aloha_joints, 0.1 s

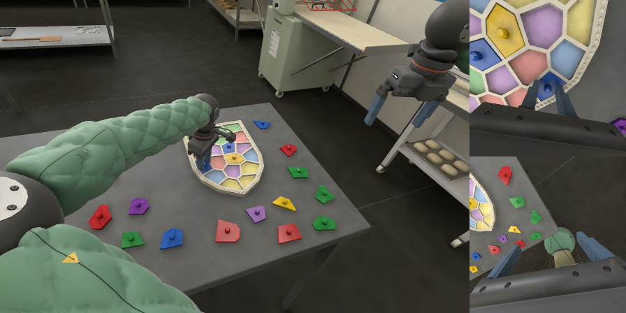R joints 101 18 -65 101 -73 115 -91, 638 68 307, 0 0 -100, 0 -100 0, 110. L joints -40 122 30 100 111 -72 -92, 746 524 29, -1 0 -100, -89 46 0, 32. Torso joints 531. Base. Camera 177 482 615, 72 -7 -69, -3 -100 8
[-0.704, 2.123, 0.517, 1.749, 1.944, -1.254, -1.606, 0.29, 1.768, 0.322, -1.134, 1.761, -1.274, 2.011, -1.596, 1.00, 0.531, 0.000, 0.000, 0.000]

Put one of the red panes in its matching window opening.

[-0.682, 2.120, 0.519, 1.748, 1.951, -1.277, -1.610, 0.29, 1.768, 0.322, -1.134, 1.762, -1.274, 2.011, -1.595, 1.00, 0.531, 0.000, 0.000, 0.000]
